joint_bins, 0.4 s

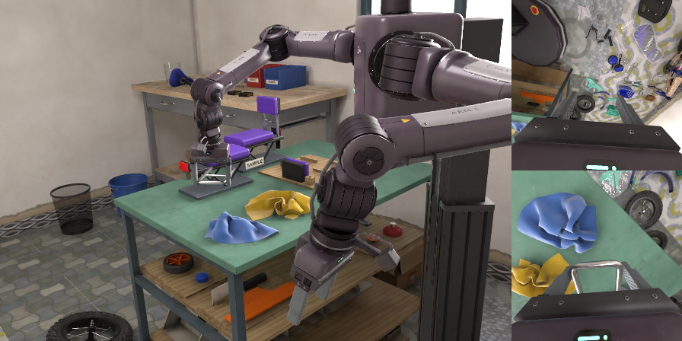R joints 96 35 -118 83 -69 1 -129, 542 -243 139, 4 -12 -99, 100 -4 5, 91. L joints 99 126 -108 123 -69 -1 52, 274 465 180, 26 -14 -95, 56 83 3, 74. Torso joints 756. Base. Camera 296 1130 630, 8 -95 -32, -100 -6 -5

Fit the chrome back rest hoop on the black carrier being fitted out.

137 186 153 139 157 155 119 182 128 128 128 127 128 128 128 171 128 128 128 128
